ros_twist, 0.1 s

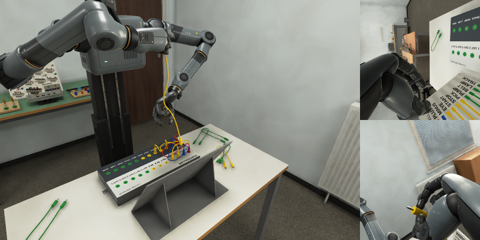R 498 -23 651, -57 70 -44, 71 69 17, 1, tips 17 33 107, 25 56 109, 6 45 65, -13 42 57. L 422 41 313, 67 -32 -67, 43 90 0, 24, tips 17 -27 124, 25 -67 124, 6 -67 125, -13 -40 67. Base. Camera 1104 -448 763, -68 57 -46, 63 77 2

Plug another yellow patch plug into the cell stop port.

right_twist: {linear: {x: 0.000, y: 0.000, z: 0.000}, angular: {x: 0.00, y: 0.00, z: 0.00}}
right_gripper: {position: 0.000}
right_thumb: {thumb_x: 0.000, thumb_y: 0.000, thumb_z: 0.000}
right_index: {index_x: 0.000, index_y: 0.000, index_z: 0.000}
right_middle: {middle_x: 0.000, middle_y: 0.000, middle_z: 0.000}
right_ring: {ring_x: 0.000, ring_y: 0.000, ring_z: 0.000}
left_twist: {linear: {x: 0.000, y: 0.000, z: 0.000}, angular: {x: 0.00, y: 0.00, z: 0.00}}
left_gripper: {position: 0.024}
left_thumb: {thumb_x: 0.000, thumb_y: 0.000, thumb_z: 0.000}
left_index: {index_x: 0.000, index_y: 0.000, index_z: 0.000}
left_middle: {middle_x: 0.000, middle_y: 0.000, middle_z: 0.000}
left_ring: {ring_x: 0.000, ring_y: 0.000, ring_z: 0.000}
cmd_vel: {linear: {x: 0.000, y: 0.000}, angular: {z: 0.00}}
